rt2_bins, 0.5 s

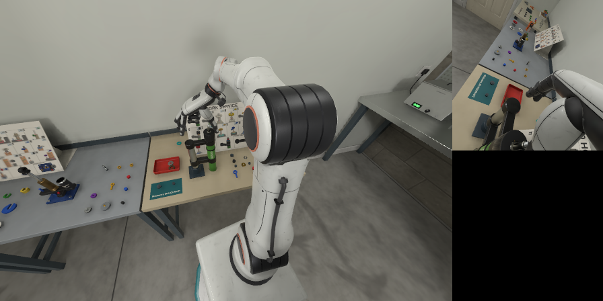R 573 33 1056, 1 -1 -100, 39 92 -1, 136, tips 19 -19 173, 33 144 179, 9 146 178, -14 57 93, -30 55 84. Base. Head -23 48. Camera 14 124 1521, 62 -26 -74, -39 -92 0

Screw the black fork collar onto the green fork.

0 119 110 127 128 128 162 28 120 128 128 128 119 128 128 115 128 128 128 128 128 128 128 128 128 128 128 128
